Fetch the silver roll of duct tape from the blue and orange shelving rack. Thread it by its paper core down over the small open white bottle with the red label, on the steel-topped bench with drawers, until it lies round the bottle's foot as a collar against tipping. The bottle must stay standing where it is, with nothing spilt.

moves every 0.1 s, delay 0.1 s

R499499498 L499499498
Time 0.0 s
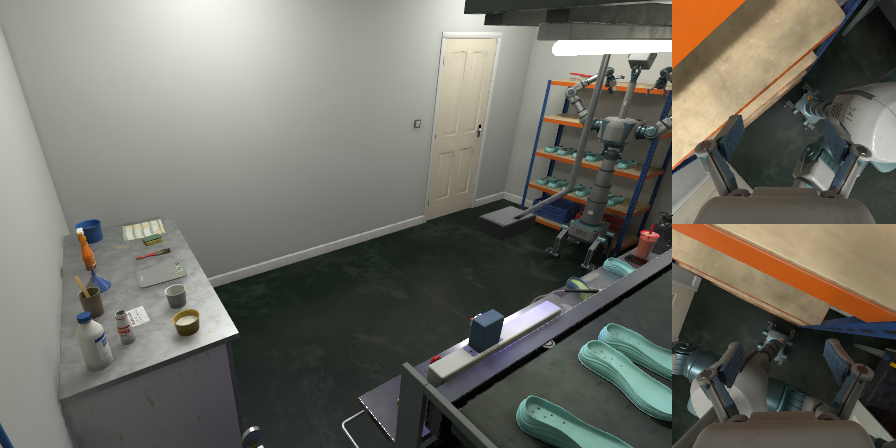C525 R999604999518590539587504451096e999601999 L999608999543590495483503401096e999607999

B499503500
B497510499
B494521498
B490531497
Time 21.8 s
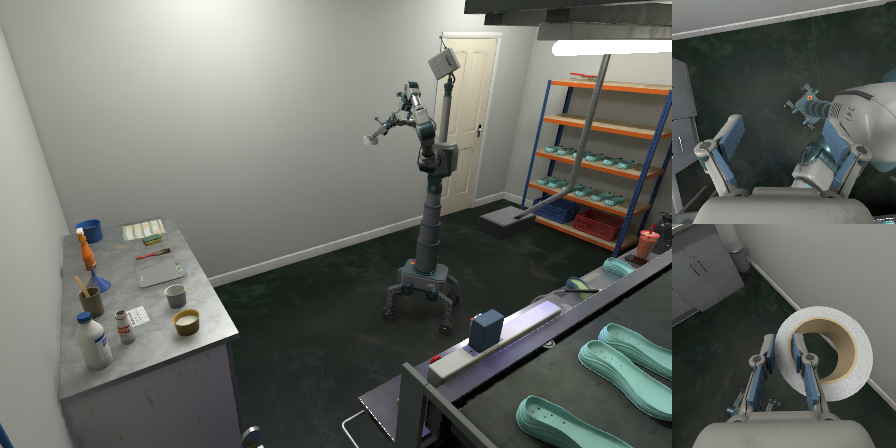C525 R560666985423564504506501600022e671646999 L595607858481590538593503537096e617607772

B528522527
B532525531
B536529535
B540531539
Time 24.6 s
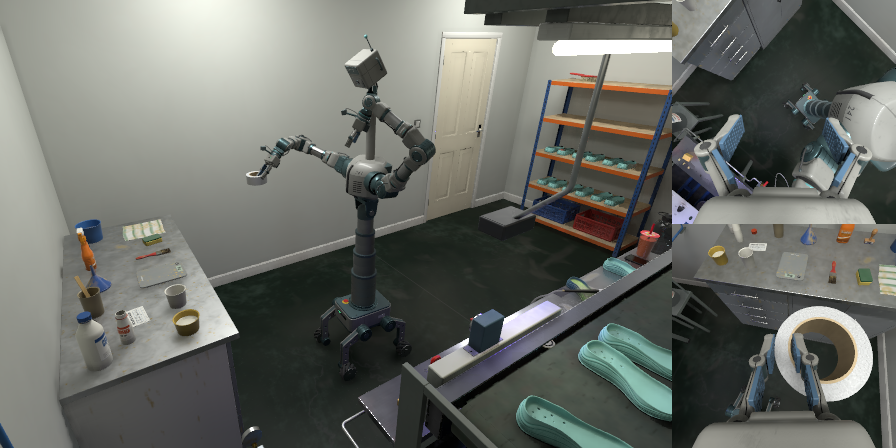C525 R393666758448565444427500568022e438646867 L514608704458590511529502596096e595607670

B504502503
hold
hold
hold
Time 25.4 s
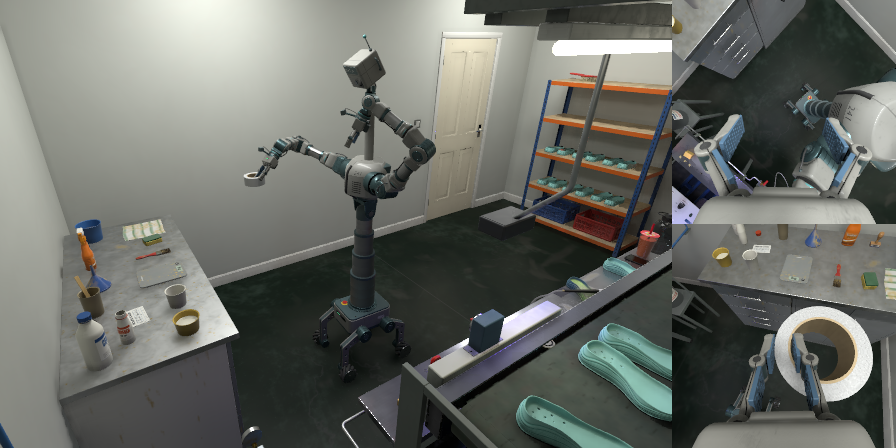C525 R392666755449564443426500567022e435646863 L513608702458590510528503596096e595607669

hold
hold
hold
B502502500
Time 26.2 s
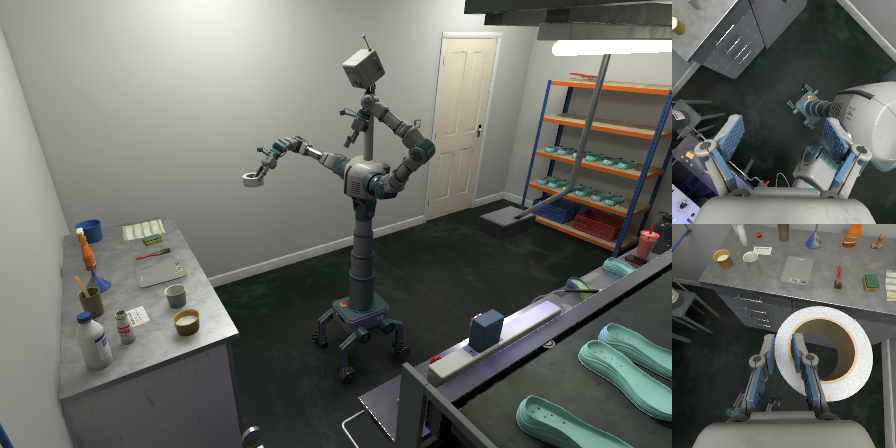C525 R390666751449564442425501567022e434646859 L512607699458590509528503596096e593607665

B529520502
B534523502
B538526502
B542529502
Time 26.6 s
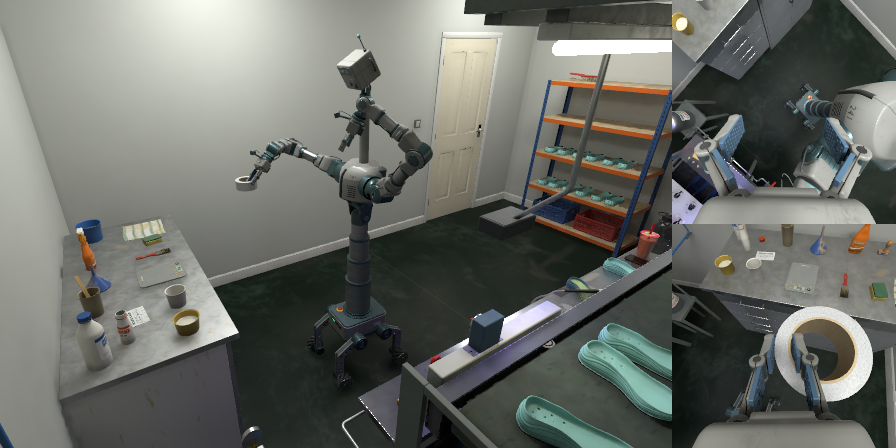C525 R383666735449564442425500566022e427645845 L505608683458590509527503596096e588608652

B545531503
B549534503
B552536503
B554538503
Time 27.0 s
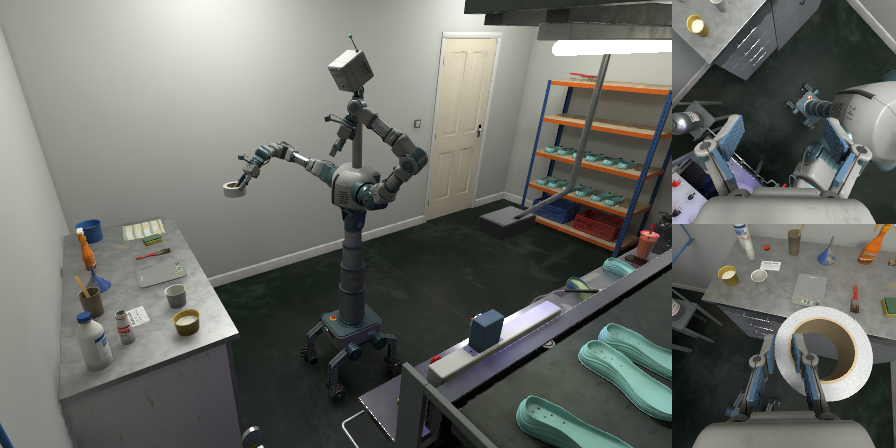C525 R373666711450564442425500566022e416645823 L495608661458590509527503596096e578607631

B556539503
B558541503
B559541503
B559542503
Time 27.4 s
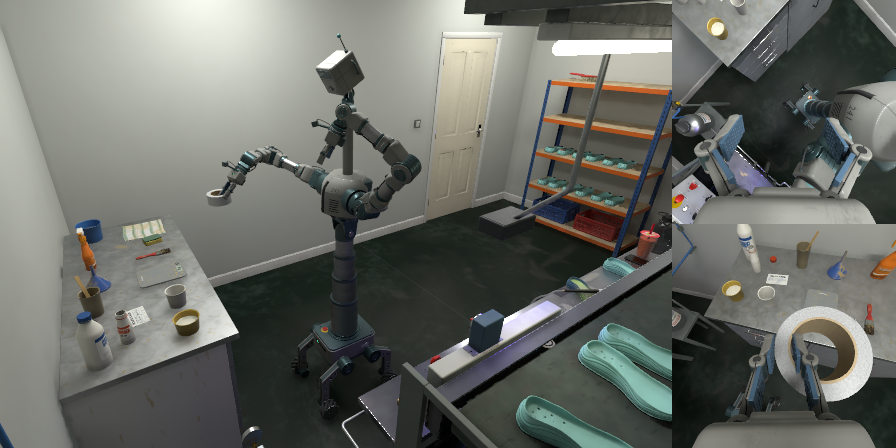C525 R360666682450564442424500565022e403646795 L483608632458590509526503597096e567607604

B559541503
B559541504
B558540504
B556539503
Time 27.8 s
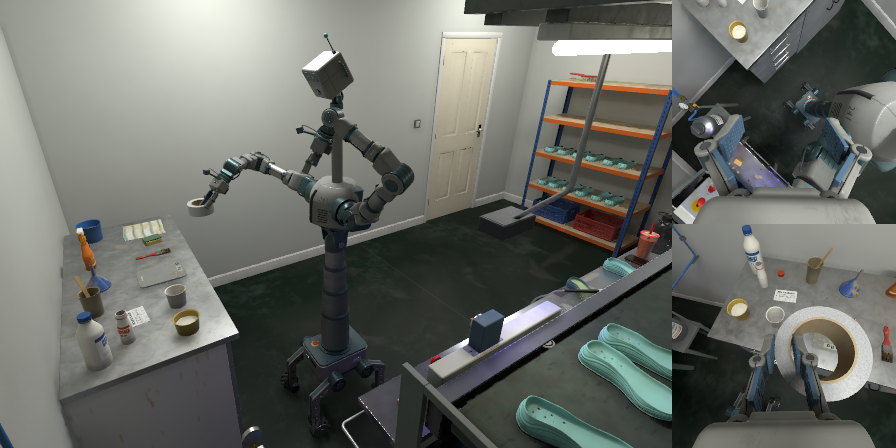C525 R348666651451564441423500564022e389646765 L471608603458590508525503597096e555607576

B553537503
B551536503
B548534502
B544531502
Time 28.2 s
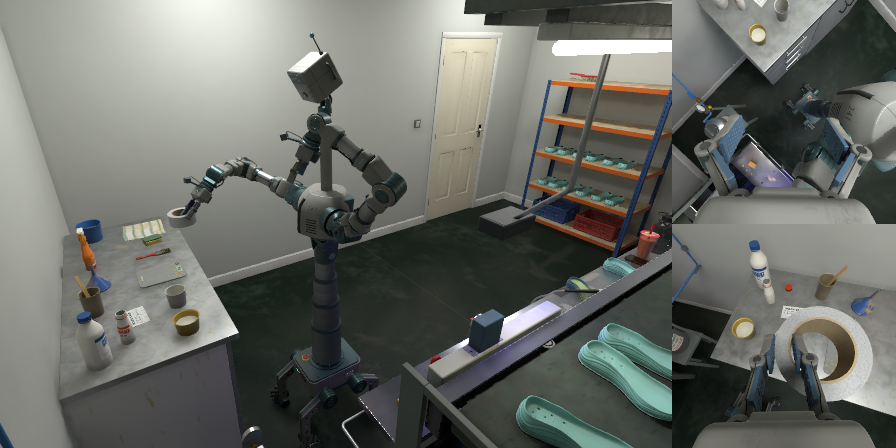C525 R337666624452564441423500563022e377646737 L461608576458590508524503597096e544607550

B540528503
B536525502
B532522501
B527519502
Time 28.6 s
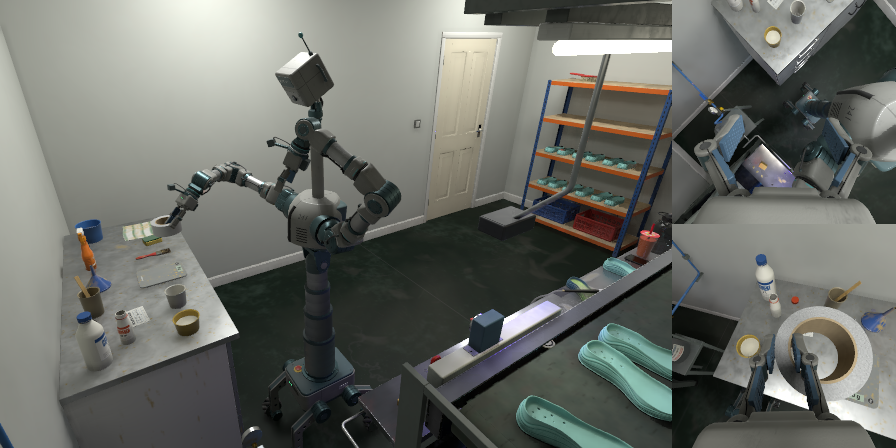C525 R329666603452565441422500563022e367646717 L453608556458590508523502597096e536607530

B522515502
B516511501
B511508500
B506504500
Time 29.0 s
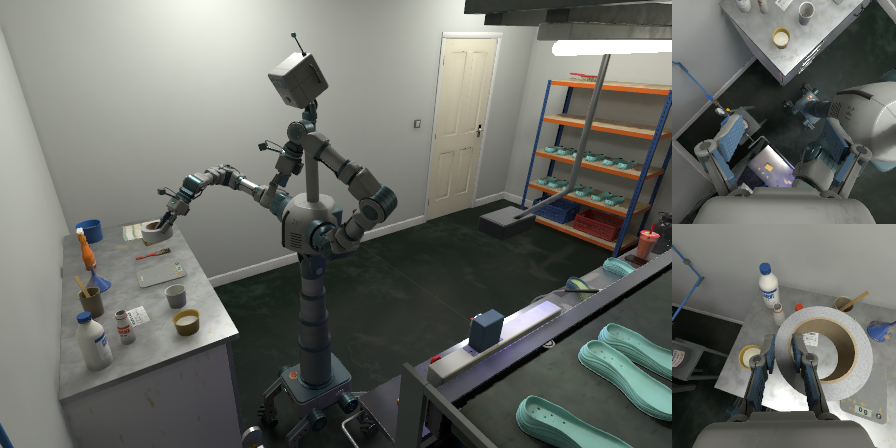C525 R325666592452565440422500563022e362646705 L449608546458590508523502597096e532607520

hold
hold
hold
hold
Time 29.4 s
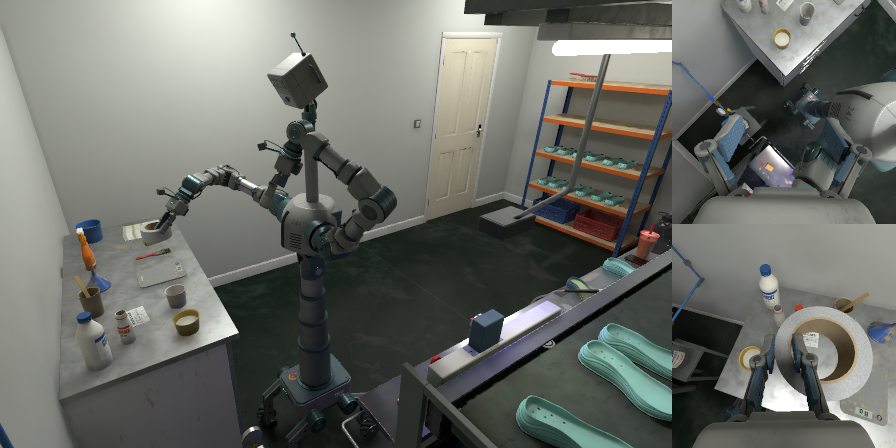C525 R324666592452564440422500563022e362646703 L449608547458590508523503597096e531607518

hold
hold
hold
hold
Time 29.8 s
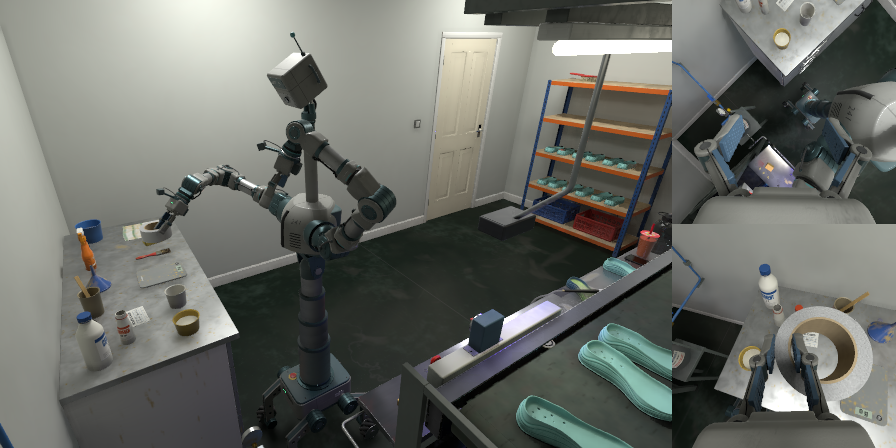C525 R324666592452564440422500563022e362646703 L448608546458590508523503597096e531607518

hold
R501498500
R500501495
R499506489
R496513480
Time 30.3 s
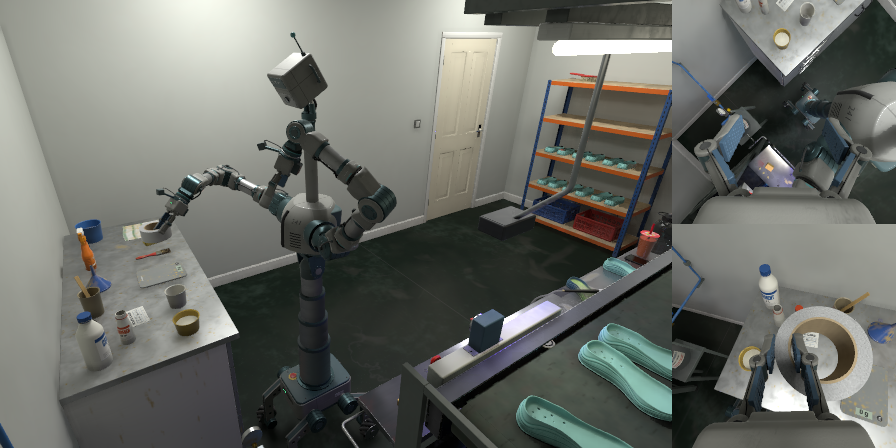C525 R324666592452564440422500563022e361646702 L449608547458590507523503597096e531607518

R492519472
R490524464
R489528459
R489529457e487505458
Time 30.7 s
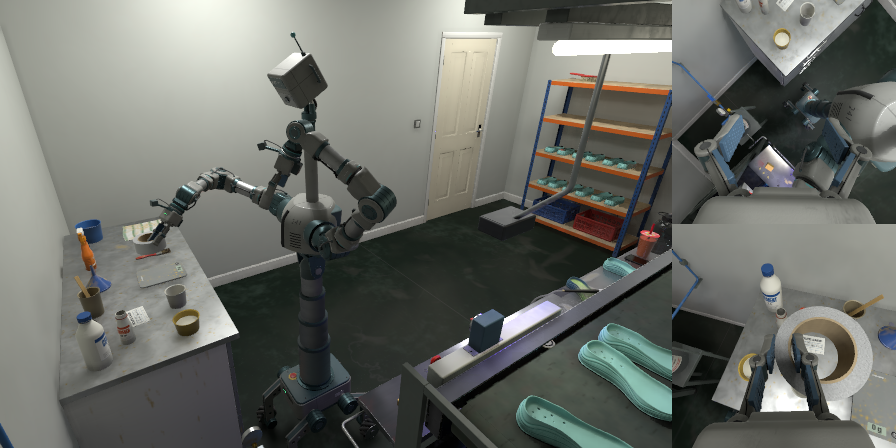C525 R320675580453565440422500562022e356646692 L448608547458590507523503597096e531607518

R489529457e489507457
R489529458499501501500e491510456
R489530459
R489529459
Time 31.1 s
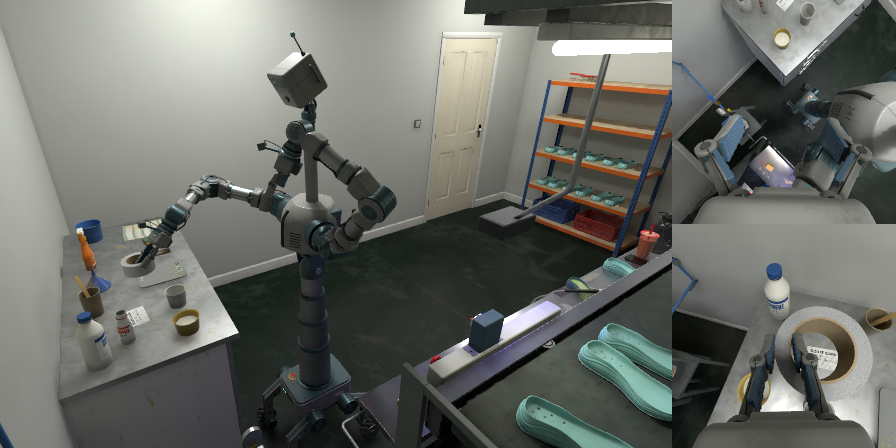C525 R315689561452565440422501563022e352650673 L448608546458590507523503597096e531607518

R490528461
R491528466
R492527472
R494524479
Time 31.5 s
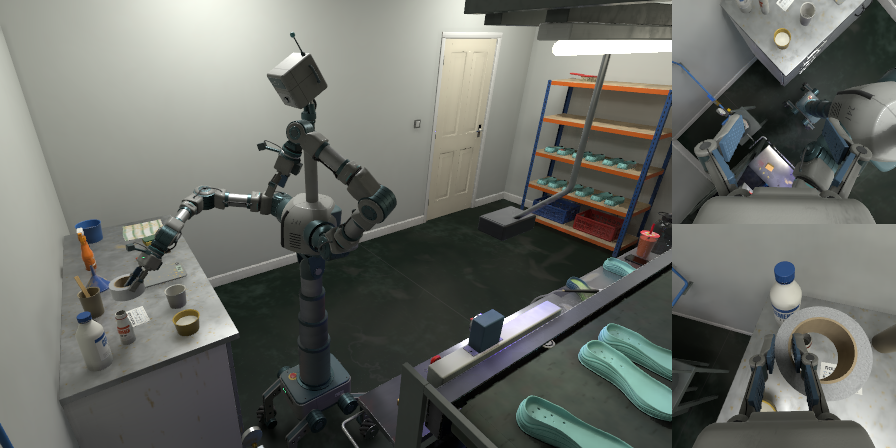C525 R310703543452564440422501563022e350657655 L449608546458590508523503597096e531607518

R497520487e503510480
R499513493e502508487
R499507497e501507490
hold
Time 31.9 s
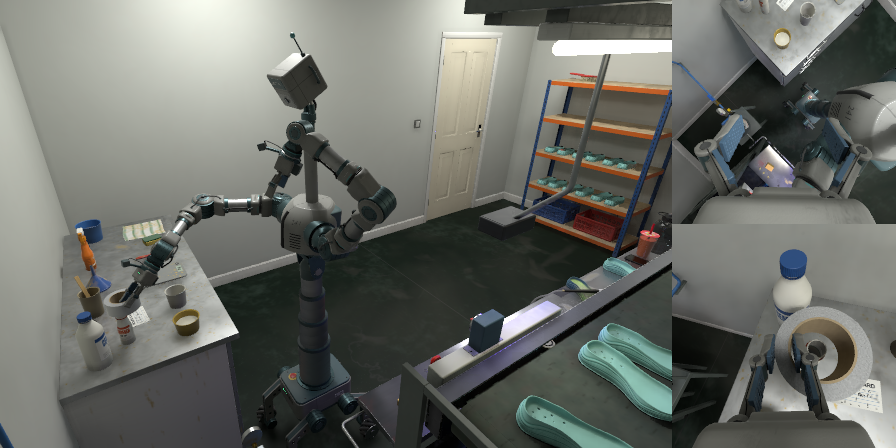C525 R308713536452564440422501563022e351663646 L449608546458590508523503597096e531607518

hold
hold
hold
hold
hold
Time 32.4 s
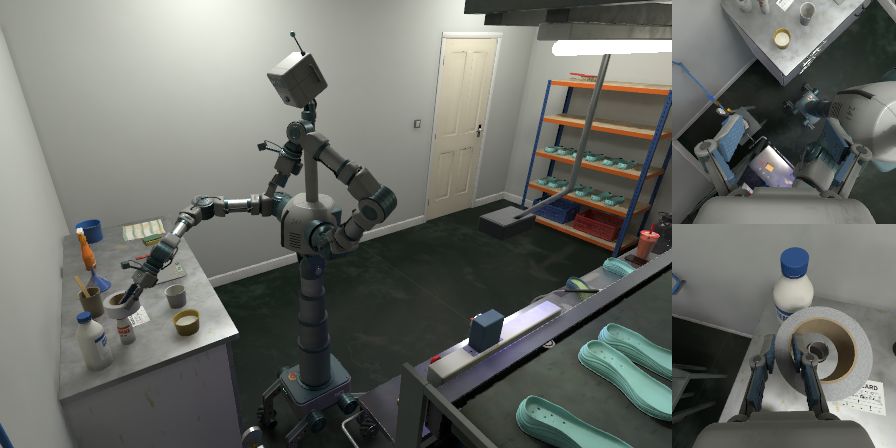C525 R307714535452564440422500563022e351663645 L449608546458590508523503597096e531607518

R500498503
hold
R501498503
hold
hold
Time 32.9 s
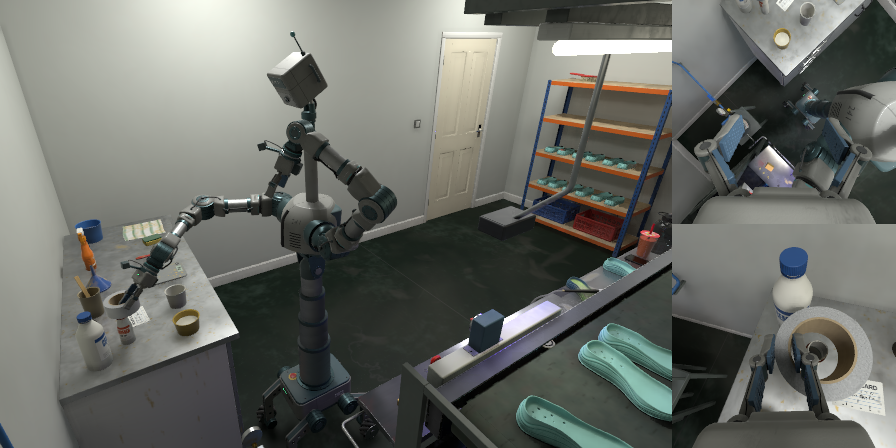C525 R307714535452564440422501563022e351663646 L449608546458590508523503597096e531607518

hold
R499500501
R498503500
R498510499
R498516499
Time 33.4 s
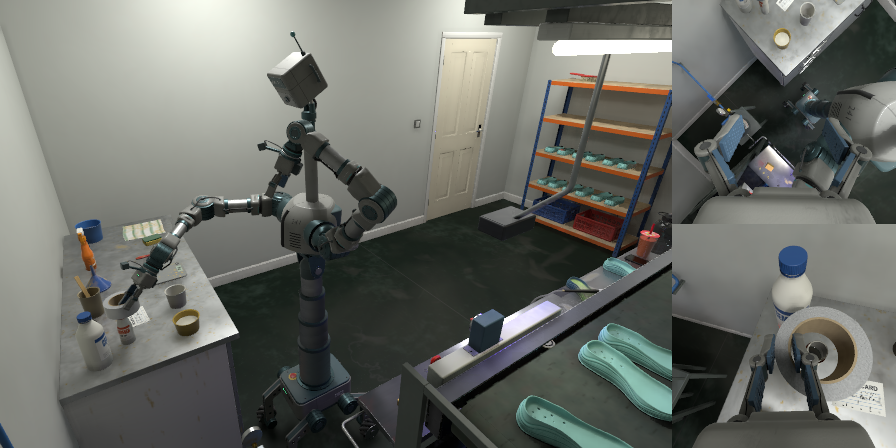C525 R307715535452564440422500563022e351664645 L449608546458590508523503597096e531607518

R499522500
R500525502
R501525502
R501525502
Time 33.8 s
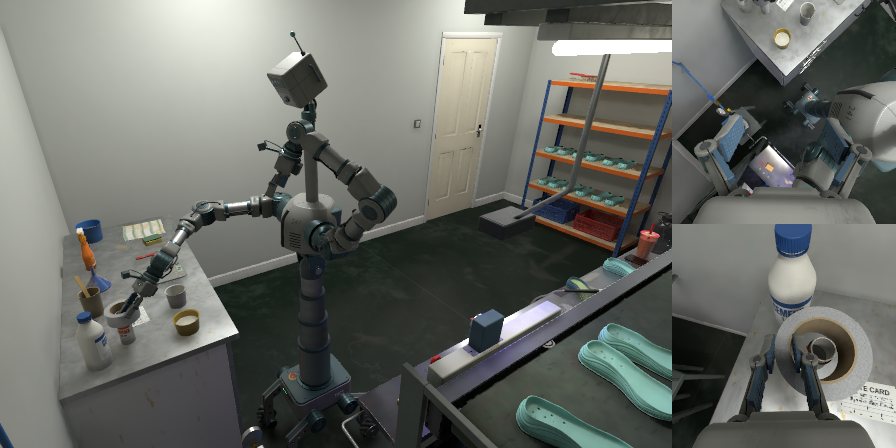C525 R306725534452564440422500563022e352670643 L449608546458590508523503597096e531607518

R501526502e503513493
R501526502
R500525502
R501525502
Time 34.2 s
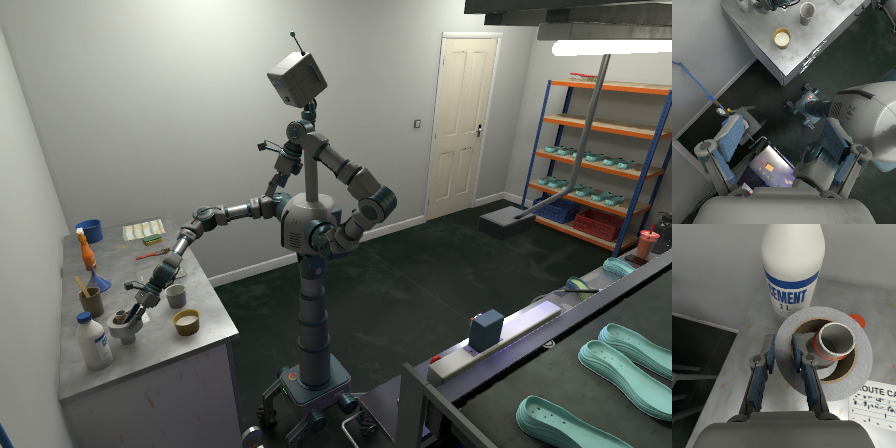C525 R306737534452564440422501563022e353677641 L449608546458590508523503597096e531607518

R501523502
R501521503
R501516503
R501511502
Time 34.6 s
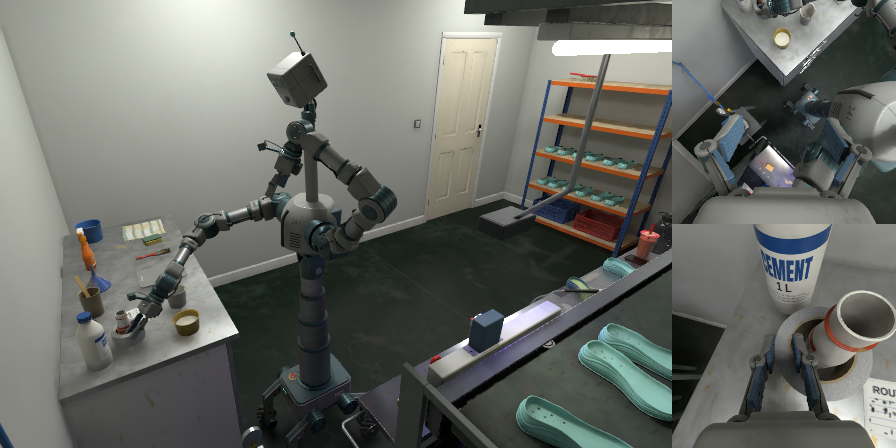C525 R306749534452564440422501563022e354684639 L449608546458590508523503597096e531607518

R501506501500501500500
R501503502
hold
hold
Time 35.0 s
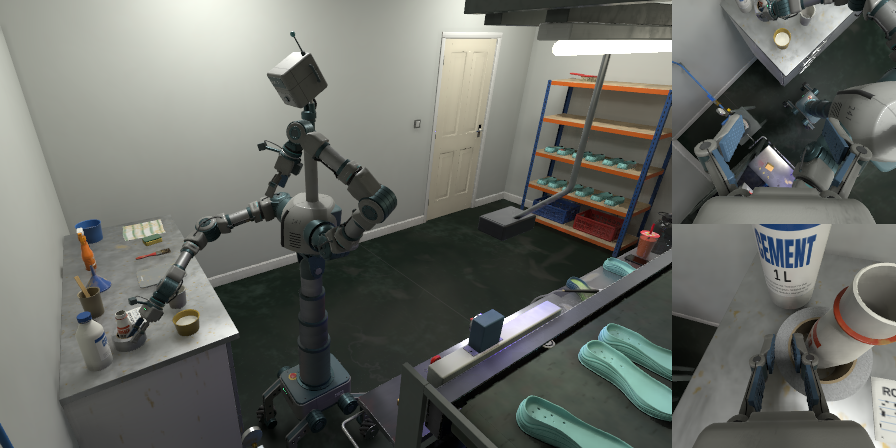C525 R306752534451564440423500563022e355687638 L449608546458590508523503597096e531607518

hold
R501499501500500500514
R501498501500500500505
R502496501
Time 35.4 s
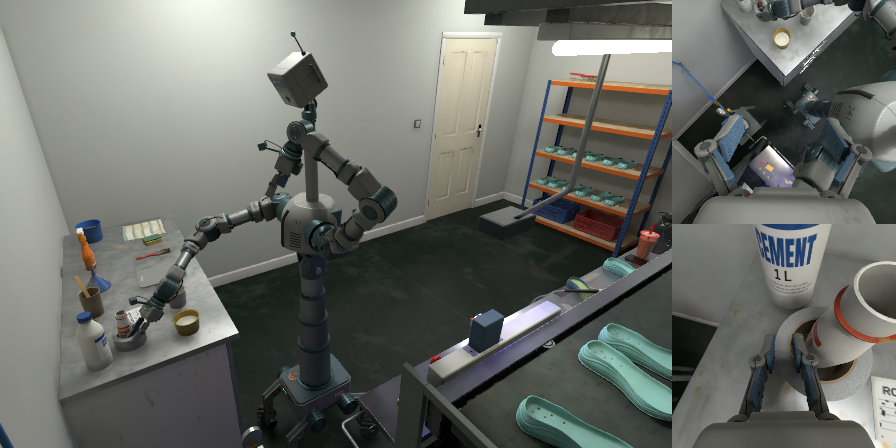C525 R306752534452564440422500563025e355687638 L449608546458590508523503597096e531607518

R502494502
R503491504
R504488505
R507484507e495488507
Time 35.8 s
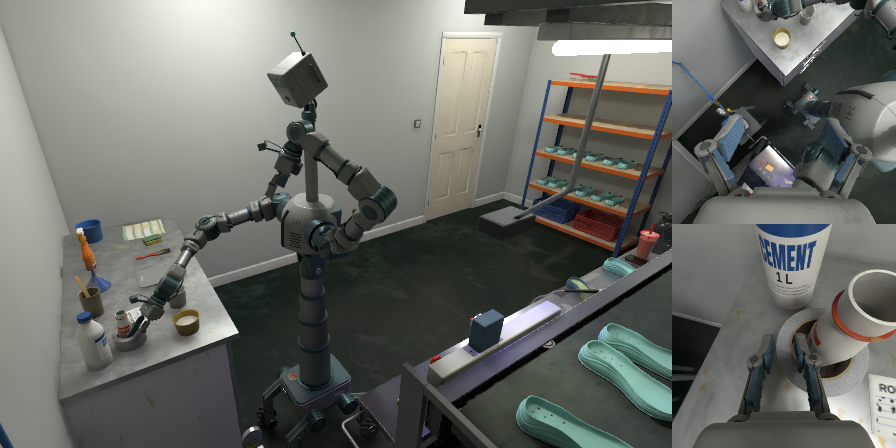C525 R307750535452564440423500563027e355686639 L449608546458590508523502597096e531607518

R510480510
R514475514
R518472516
R521469519
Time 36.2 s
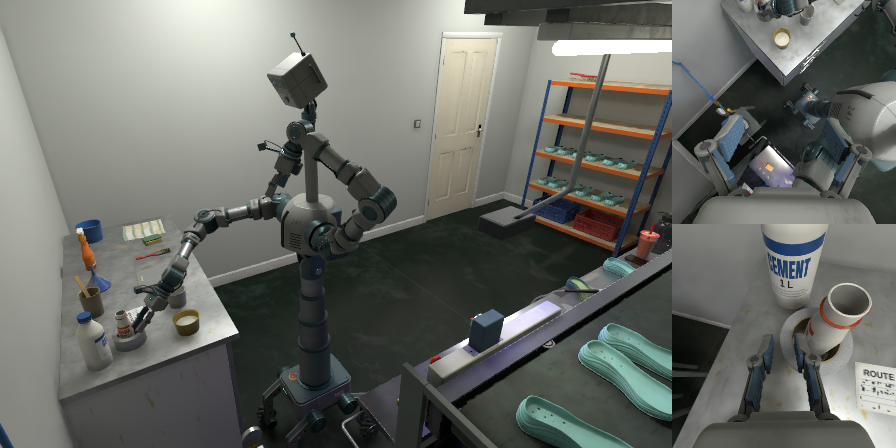C525 R312741539451564440423500563027e352681646 L449608546458590508523502597096e531607518

R524467522500500499515e494480524
R526466524
R526467525501500500540
R524469523
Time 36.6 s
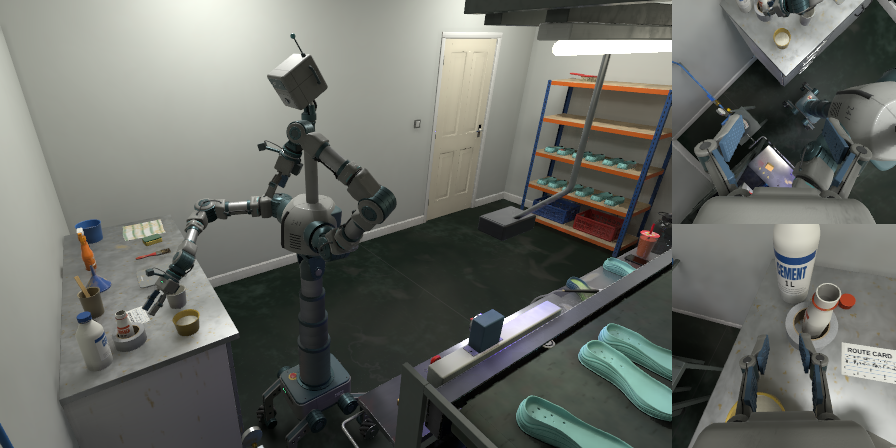C525 R322727549451564440423501563047e349673658 L449608546458590508523502597096e531607518

R521474519500499499524
R515481514e500489513
R509488509e500491507
R505494505
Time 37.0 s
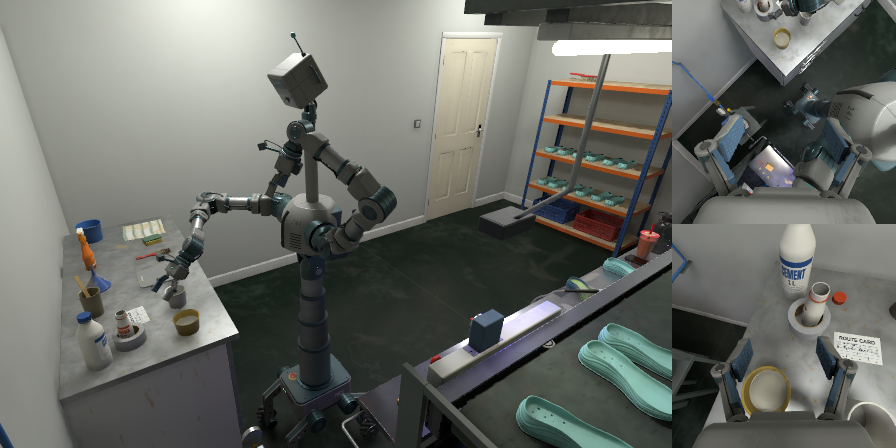C525 R330718556452564440422501563080e349667667 L449608546458590508523503597096e531607518

hold
hold
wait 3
R501499500
hold
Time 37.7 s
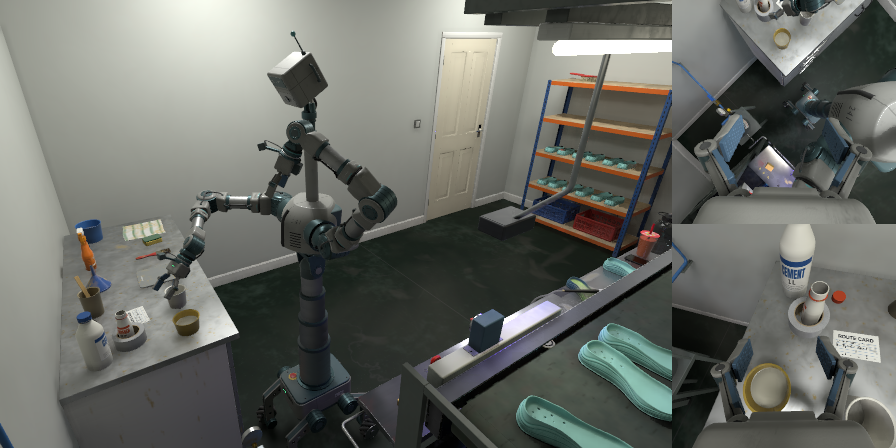C525 R330717556452564440422501563080e349666668 L449608546458590508523503597096e531607517

hold
hold
R501498501
hold
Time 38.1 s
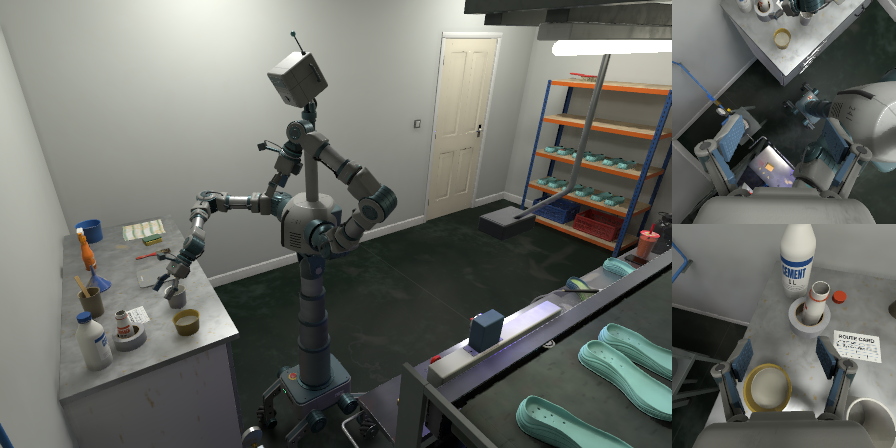C525 R330717556452564440422501563080e349666667 L449608546458590508523503597096e531607517

hold
hold
hold
hold
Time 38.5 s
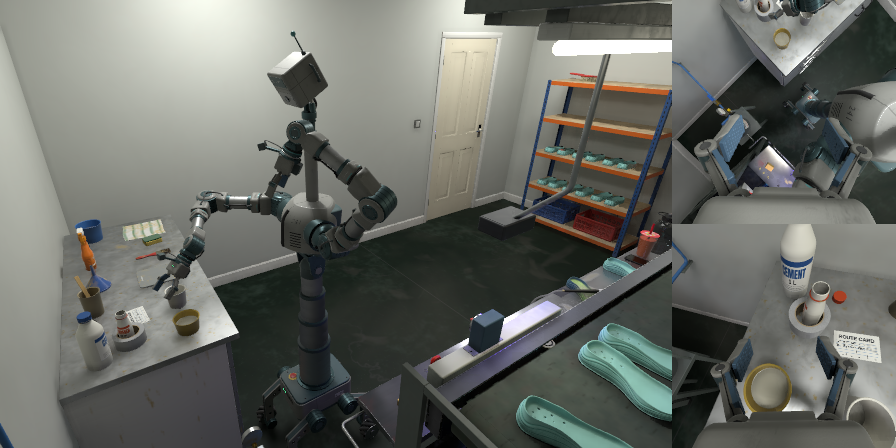C525 R330717556452564440422501563080e349666667 L449608546458590508523503597096e531607517

done
